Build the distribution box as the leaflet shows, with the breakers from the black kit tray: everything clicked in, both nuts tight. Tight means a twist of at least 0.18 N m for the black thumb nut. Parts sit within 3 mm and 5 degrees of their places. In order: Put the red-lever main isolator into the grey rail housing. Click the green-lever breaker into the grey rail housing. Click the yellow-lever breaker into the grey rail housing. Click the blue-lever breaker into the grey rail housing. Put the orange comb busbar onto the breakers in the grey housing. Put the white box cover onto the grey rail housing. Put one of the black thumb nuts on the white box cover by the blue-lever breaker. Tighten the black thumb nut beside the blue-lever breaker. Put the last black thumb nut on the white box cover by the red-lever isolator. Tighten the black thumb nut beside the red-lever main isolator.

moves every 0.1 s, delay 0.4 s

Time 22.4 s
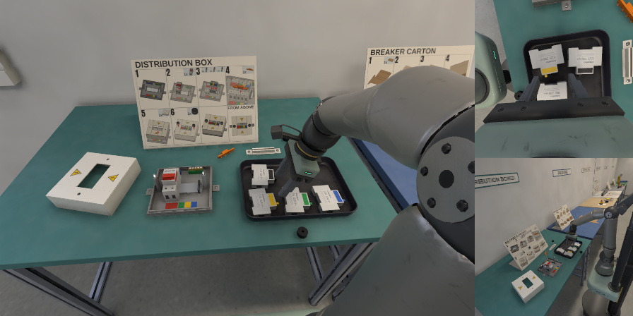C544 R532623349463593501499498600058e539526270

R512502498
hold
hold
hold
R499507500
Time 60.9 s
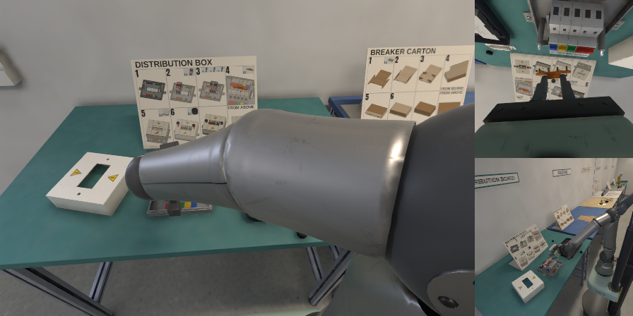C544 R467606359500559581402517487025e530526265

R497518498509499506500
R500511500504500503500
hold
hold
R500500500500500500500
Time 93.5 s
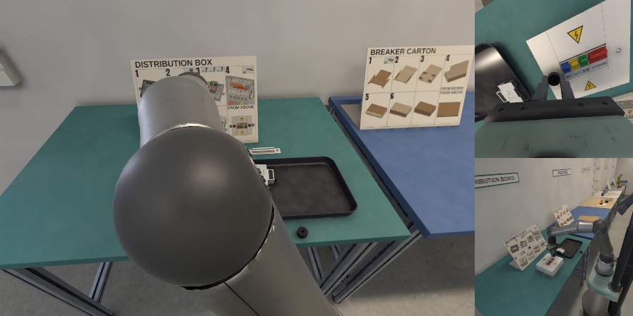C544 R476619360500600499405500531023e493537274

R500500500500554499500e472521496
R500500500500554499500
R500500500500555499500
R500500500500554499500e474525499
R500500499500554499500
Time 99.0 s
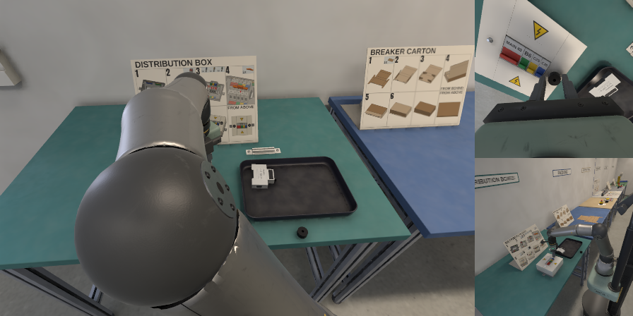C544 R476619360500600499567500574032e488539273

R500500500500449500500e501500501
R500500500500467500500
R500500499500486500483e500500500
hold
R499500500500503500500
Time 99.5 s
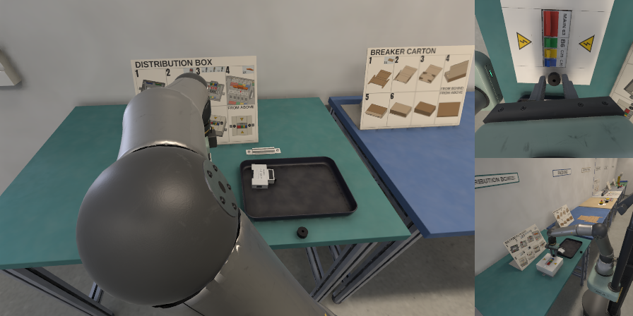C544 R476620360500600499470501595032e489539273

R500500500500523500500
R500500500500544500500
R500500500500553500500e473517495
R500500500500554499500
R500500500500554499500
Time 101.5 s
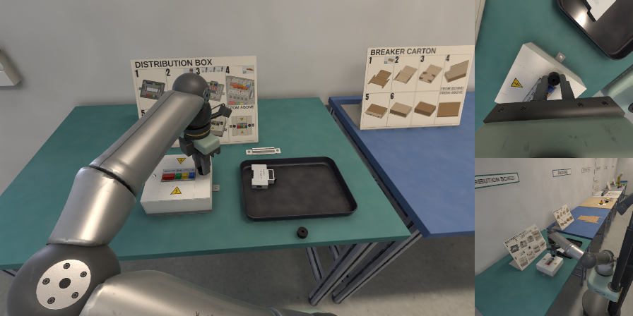C544 R477620360500600500564500423023e454575273

R499500500500554500500e500500500
R499500500500554500500e500499500
R499500500500555500500e501497499
R499500500500555500500e500501500
R499500500500554499500
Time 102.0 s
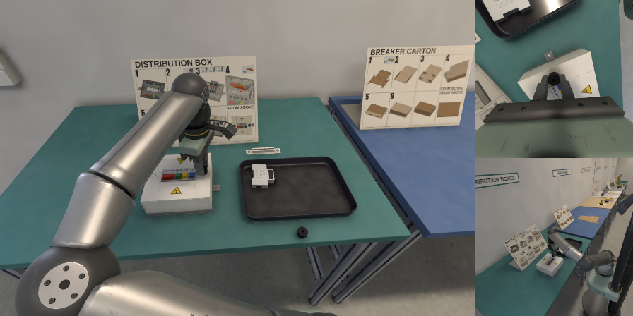C544 R477619360500600499465500406023e452578274

R499500500500551499500
R499500500500531500500
R499500500500510500500
hold
R499500500500500500500
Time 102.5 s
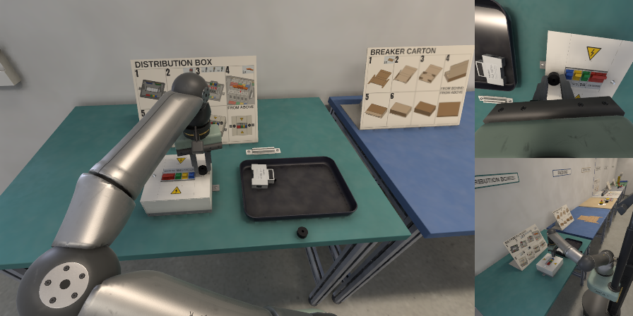C544 R476619360500600499402500483023e451580275

hold
R499500500500499500510
R499500500500499500509
R499500500500494500500
R501500500500475500500
R501500500500456501500
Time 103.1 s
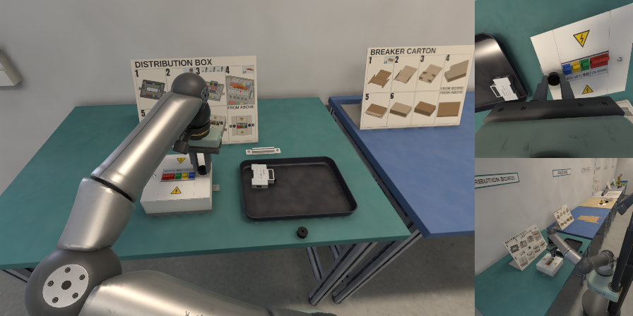C544 R477619360500600499401500511023e450583276

R500500500500447501500
R500500500500445500500e511478493
R500500500500445500500
R500500500500445500500
R500499500500446500500
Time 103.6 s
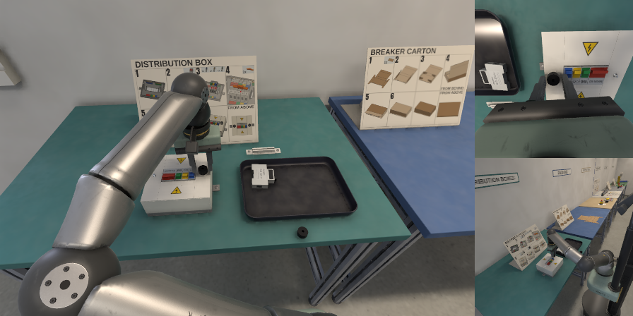C544 R476620360500600499403500475032e452578275

R500500500500446500500
R500500500500445501500
R500500500500445501500
R500500500500446500500
R500500500500446500500e520479498
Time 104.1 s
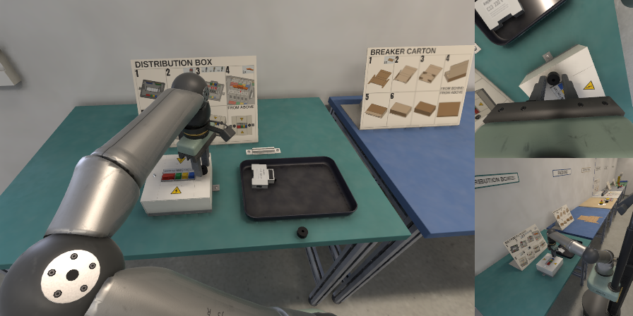C544 R476619360500600499474499404032e460565271

R500499500500445501500
R500500500500445501500
R501500500501446501500
R500500500501446500500
R500499500500446500500
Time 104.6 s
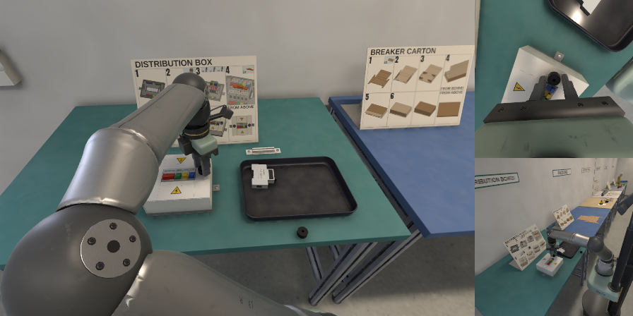C544 R476620360500600499570499429032e471552271

R500499500500446500500e522487505
R500500500500445501500e510494502
R499500499500445501500e502499501
R500500500500446500500e500500500
R501500500500446500500e499500500
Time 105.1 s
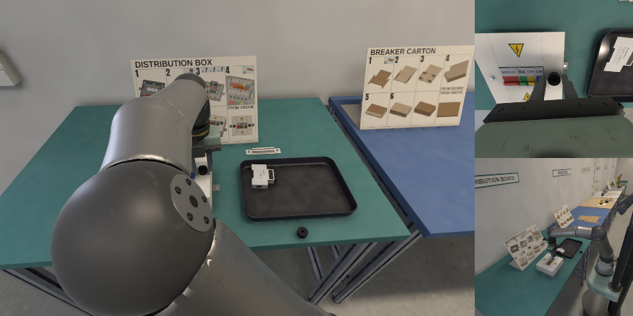C544 R476620360501600499597500525032e486541272

R500500500500446500500e500500501
R500500500500445500500e499501500
R500500500499445501500e501500501
R500500500499449501500e502499502
R500500500500467500500
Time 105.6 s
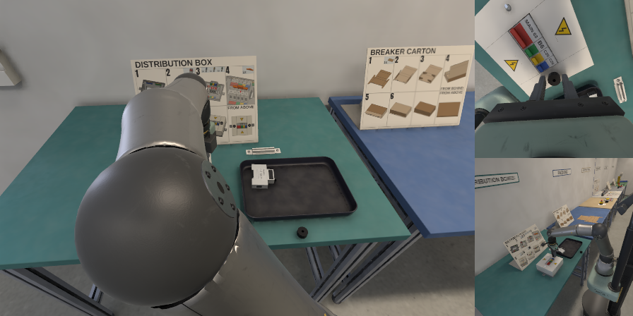C544 R476620360500600500527500596032e488539273

R499500500500486500483
R500500500500496500500
R501500501500503500500
R501500501500523500500
R501500500500544500500e478513494
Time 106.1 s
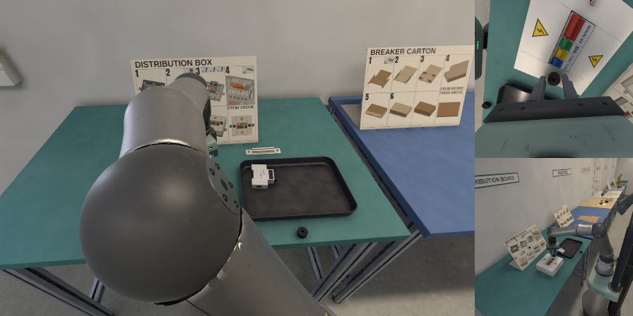C544 R476620360500600499440501580032e489539273

R501500500500554499500
R501500500500556499500
R501500500500555499500
R501500499500555499500e471523497
R501500499500556499500
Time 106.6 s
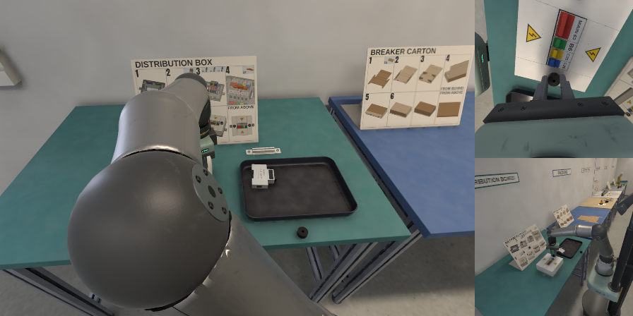C544 R476620359499600499467501594023e485541272

R501500499500556498500
R501500499499556498500
R501500498499556499500e476528502
R500500498500555499500
R500500498500555499500
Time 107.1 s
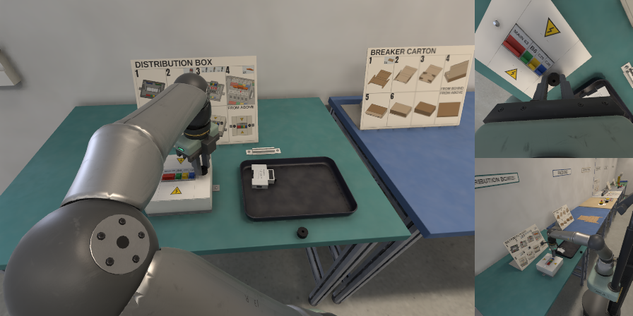C544 R476620360499600500556501583023e471552270

R500500498500555499500
R499500498499556499500e483527506
R499500498499556499500
R499500498499556499500
R499500499499555500500e494513504
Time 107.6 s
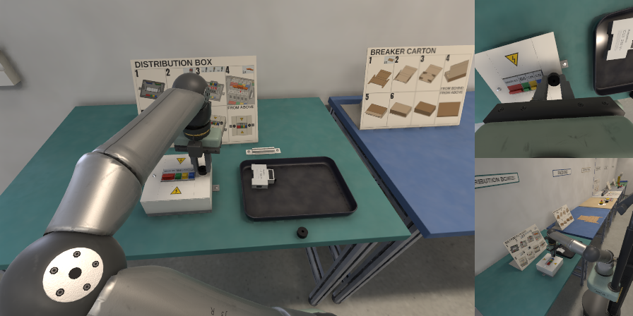C544 R477620360500600500598500482023e459565271

R498500499500555500500e497506502
R498500499500556500500e499502500
R498500499500556500500e500499500
R498500500500555500490e499502501
R498500500500555500500e501499500
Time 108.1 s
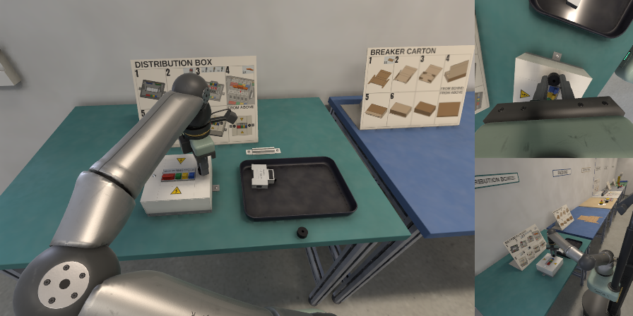C544 R477620360500600500534500406023e453577274

R498500500500555500500e500500500
R498500500500556500500e500500500
R499500501500556500500
R499500501500551500500
R499500501500532499500
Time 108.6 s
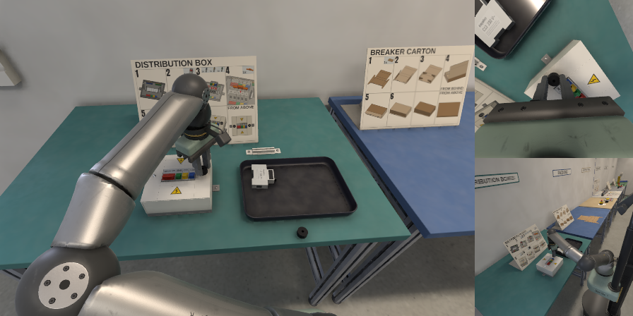C544 R477620360500600499435500424023e452578274

hold
R499500501500502500500
hold
R499500501501501500510
R500500501501500500509
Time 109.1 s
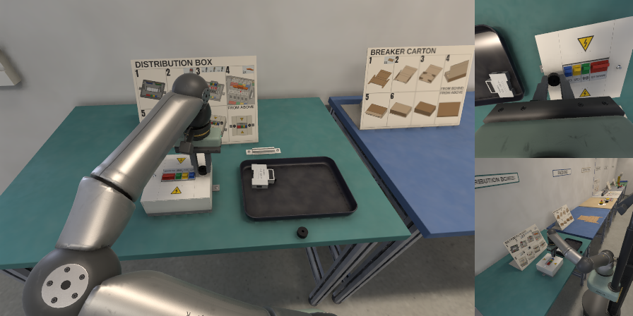C544 R477620359500600499400500503023e450582276

R500500501500495500500
R500500500500476500500
R500500500500455500500
R500500499500446500500
R500500500500446500500
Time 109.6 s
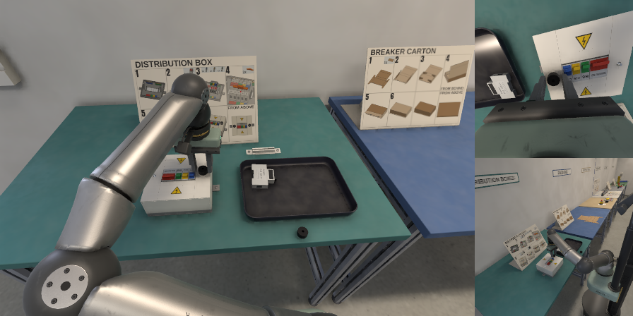C544 R476620360500600500400500505032e450582276

R500500500500446500500
R500499500500445500500e514477495
R500499499500445500500
R500500500500446501500
R500500500500446501500
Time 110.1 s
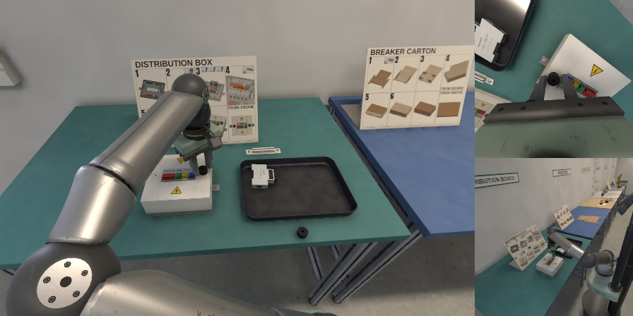C544 R477620360500600499433500426032e455572273

R500500500500445500500
R499500500500445500500
R500500500500446500500
R500499500500446500500
R500499500500446501500
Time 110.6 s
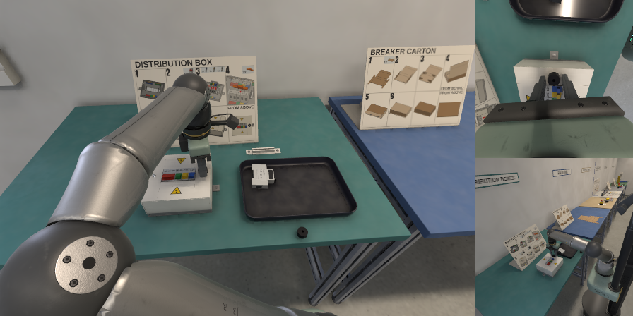C544 R477620360500600499531499405032e465559270

R500500500500446501500
R501500500500445500500
R500500500500445500500
R500500500500446501500e516490503
R500500500500446501500e504498500
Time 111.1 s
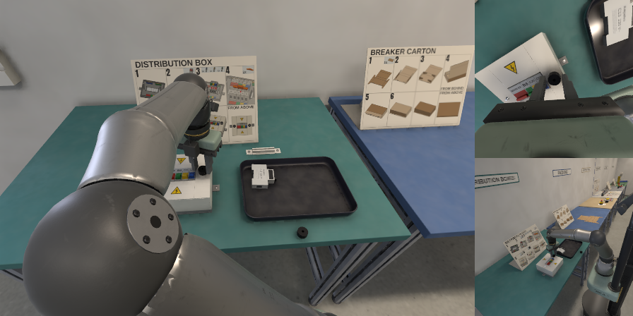C544 R476620360500600499598500479032e478546271

R499500500500445500500e502499500
R500499500500445500500e503498501
R501500500500446501500e502499501
R500501500500446501500e499501500
R500500500500446500500e500500500
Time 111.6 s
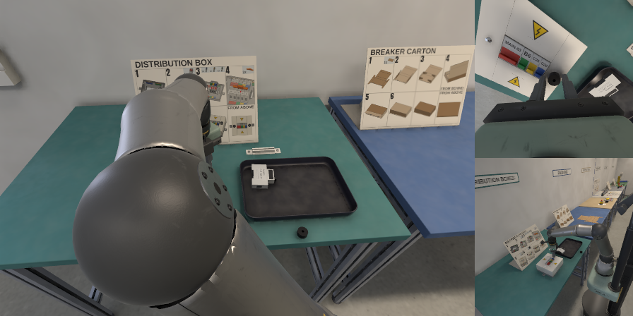C544 R476620360500600499567500574032e488539273

R500499500500445500500e499500500
R500500500499448501500e502499501
R499500500499467500500
R500500500500487500483e499501500
R500500500500496500500
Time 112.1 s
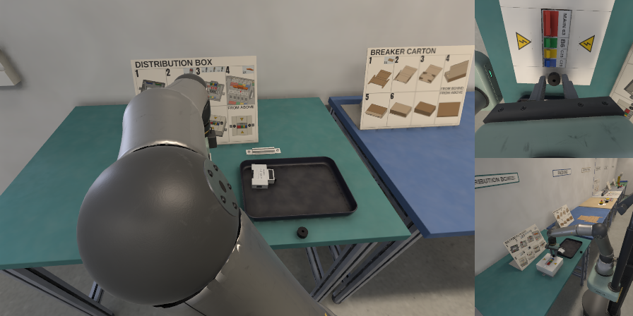C544 R477620360500600500470500595032e489539273

R500500500500502500500
R500500500500521500500
R500500500500540500500e479512495
R500500500500549499500
R500500500500550499500
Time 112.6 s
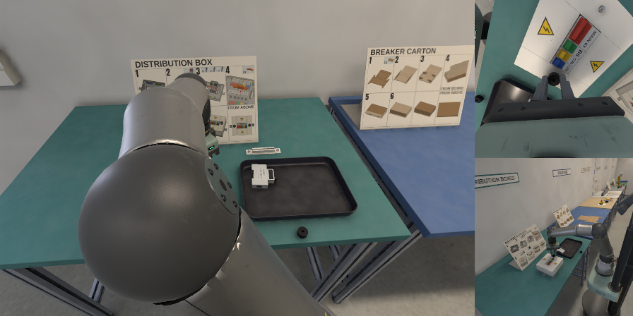C544 R476620360500600499434501575023e489539273

R500500500500550499500
R500500500500550499500e474521496
R500500499500550499500
R500500499500550499500
R500500499500550499500
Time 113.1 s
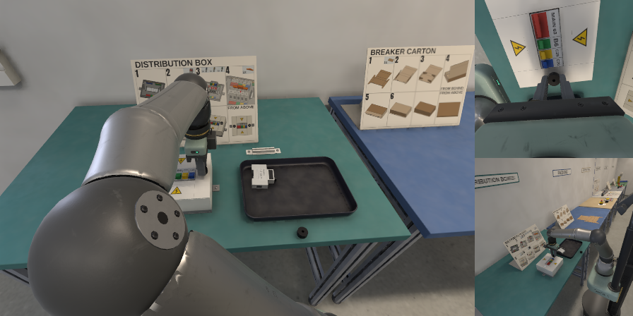C544 R476620360500600499497501600023e479545271

R500500499500550499500e478525501
R500500499500550499500
R500500499500550499500
R500500499500550499500
R500500499500550499500e483525505
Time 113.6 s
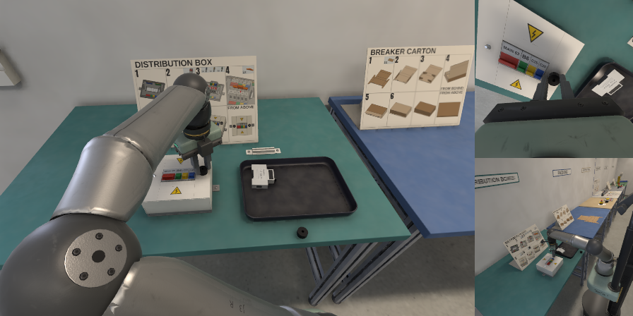C544 R476620360499600499586501552023e467556270

R499500499499550499500
R499500499499550499500
R499500499499550499500e488523507
R499500499500550499500e493515504
R499500499500550499500e497506502
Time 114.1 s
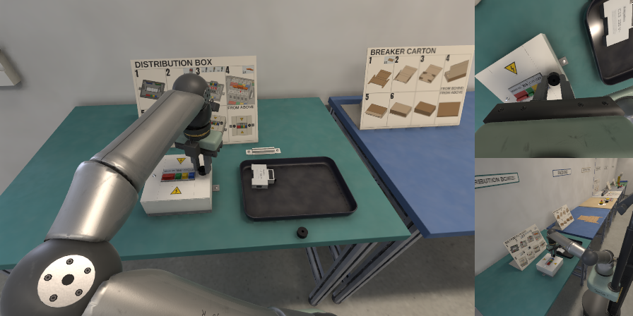C544 R477620360499600500595501468023e457569272

R499500499499547500500e502496500
R499500499499530500500e504492498
hold
hold
hold
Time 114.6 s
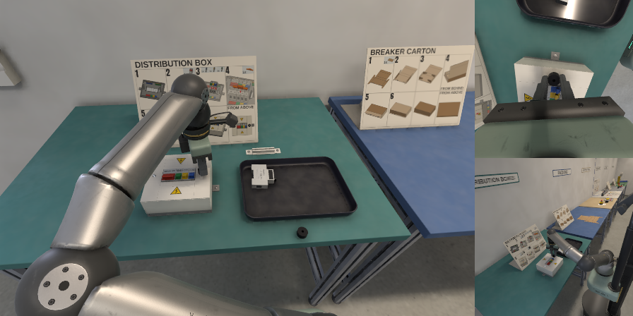C544 R477620360501600500529500404023e452578274

R499500500500522501500
R499500500500545500500e498503501
R499500500500553500500e499502501
R499500500500549500500e500500499
R500500499500531500500
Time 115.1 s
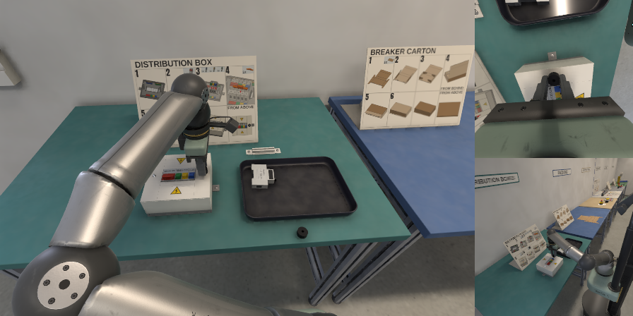C544 R477620360501600499499499400023e453577274

R500500499500512500500
hold
hold
R500500499499500500510
R500500499499500500508
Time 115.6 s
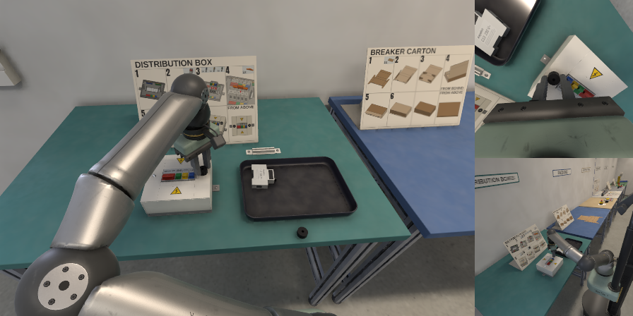C544 R476620360500600500431500428025e452578274

hold
hold
R501499499
R505491497500499500500
R511484494500496500500
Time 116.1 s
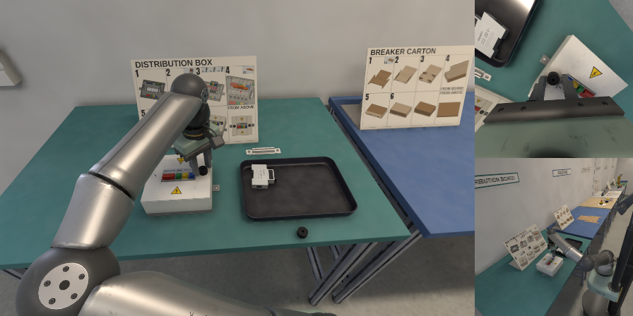C544 R476620360501600499430500428033e452579275

R521488488500490501500
R530497483500484500503
R533502481500482500500
R533505481500481500500
R534507481500481500500
R533507482500482499500
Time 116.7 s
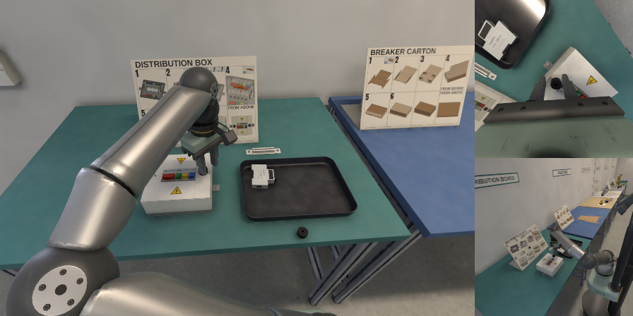C544 R482615357500600499436499423033e454574273

R533507482500482499500
R533508481500481499503
R533508481500481500500
R533508481500481500500
R533507482500482499500
